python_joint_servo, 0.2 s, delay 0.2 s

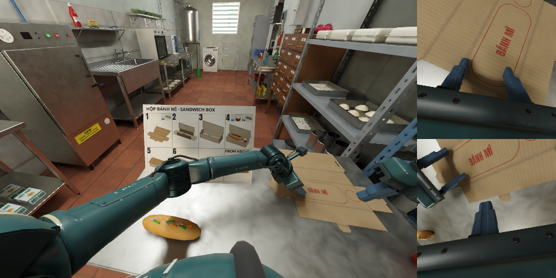R joints 88 83 -85 110 -76 79 34, 406 -350 947, 10 31 -94, -12 -94 -32, 0. L joints 63 -10 -76 59 -115 48 -12, 503 -243 837, 20 -66 -73, -96 -28 0, 62. Torso joints 355. Base. Camera 113 20 1297, 78 17 -60, 21 -98 0
right.servo_j([1.529, 1.442, -1.486, 1.912, -1.321, 1.378, 0.594])
right.gripper.move(0.000)
left.servo_j([1.091, -0.169, -1.325, 1.028, -2.004, 0.842, -0.202])
left.gripper.move(0.062)
torso.move(0.355)
base.move(0.000, 0.000, 0.000)

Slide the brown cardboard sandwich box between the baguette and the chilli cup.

right.servo_j([1.530, 1.441, -1.485, 1.910, -1.319, 1.380, 0.593])
left.servo_j([1.050, -0.041, -1.368, 1.276, -2.103, 0.876, -0.039])
torso.move(0.354)
